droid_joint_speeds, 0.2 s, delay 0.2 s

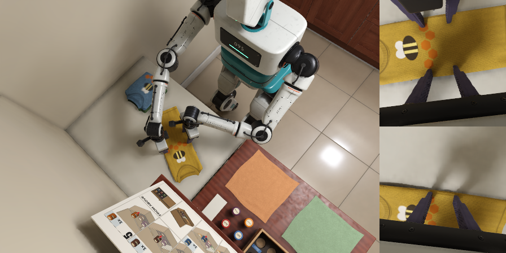R joints 80 -1 -101 33 91 -74 -120, 616 -72 25, 5 -2 -100, -42 -91 0, 54. L joints 54 8 -66 83 44 -91 39, 497 -18 26, 18 -9 -98, -42 -91 0, 54. Torso joints 348. Base. Camera 677 375 1348, -16 -30 -94, -69 72 -11

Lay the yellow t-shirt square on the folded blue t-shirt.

[-0.02, -0.04, 0.00, -0.07, 0.00, 0.01, -0.03, 0.58, -0.01, 0.00, -0.01, -0.04, -0.01, 0.03, -0.02, 0.58, 0.000, 0.000, 0.000, 0.00]
